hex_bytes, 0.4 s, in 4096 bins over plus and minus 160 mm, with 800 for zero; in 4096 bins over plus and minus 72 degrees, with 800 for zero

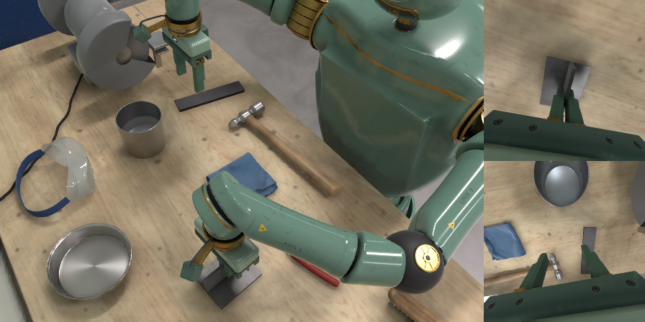R -113 595 719, -1 100 0, -61 0 80, 60. L -26 714 335, 0 100 0, -67 0 75, 5. Camera 747, 0 78 63, 100 0 0

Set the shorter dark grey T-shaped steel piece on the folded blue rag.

8008008008008008007487438A16B0800800800FFF
